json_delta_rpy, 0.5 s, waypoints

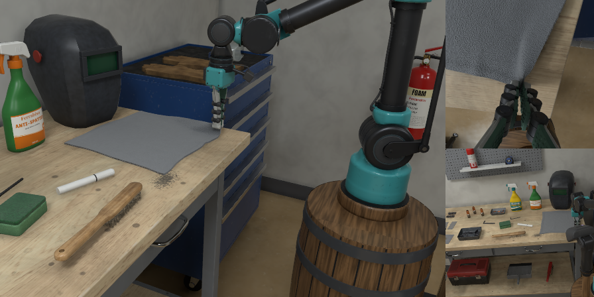R 662 76 945, 0 0 -100, -8 -100 0, 4. Camera 220 1133 1370, 34 -85 -41, -92 -39 5

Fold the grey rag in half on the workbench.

{"arm": {"position": {"x": 5.5, "y": 69.9, "z": 81.4}, "rotation": {"roll": -1.1, "pitch": 0.4, "yaw": 0.4}, "grip": 0.00}}
